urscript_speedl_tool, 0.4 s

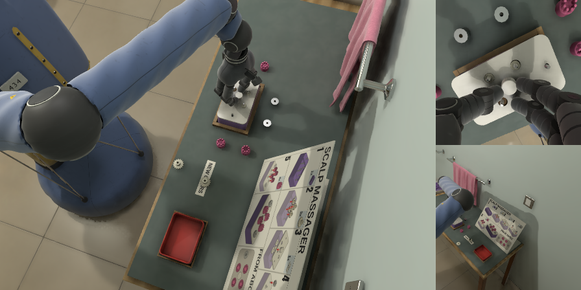R 0 1023 581, 0 100 0, -75 0 -66, 13, tips 0 -18 176, 15 19 178, -15 15 177. Camera 1114, -5 93 37, 100 5 0

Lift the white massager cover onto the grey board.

speedl(in_tool([-0.002, -0.001, -0.006, 0.00, 0.00, 0.00]), a=5)
rq_move(255)
set_thumb([0.000, 0.001, -0.003])
set_index([0.000, -0.003, 0.000])
set_middle([0.000, 0.000, 0.000])
